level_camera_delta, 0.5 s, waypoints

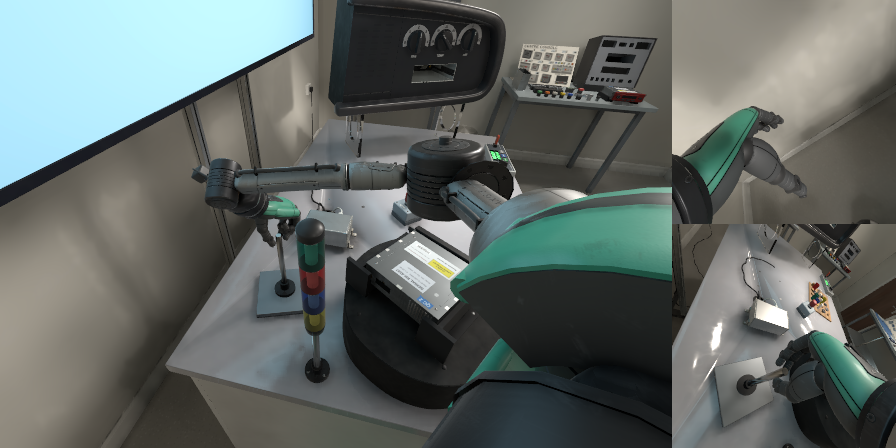R -118 453 498, 1 100 0, 60 0 80, 18, tips 15 30 124, 24 63 125, 6 64 125, -10 40 66, -21 39 59. L -497 465 48, 1 100 -1, 97 -1 -23, 96, tips 15 12 123, 21 -106 124, 4 -106 125, -13 -107 122, -28 -104 102. Base. Head -42 38. Camera 1411, 2 64 77, 100 -3 0

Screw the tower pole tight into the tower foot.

R504500500499369501501t500500500i500500500m500500500r500500500l500500500 L501499500500500500500 B500500500
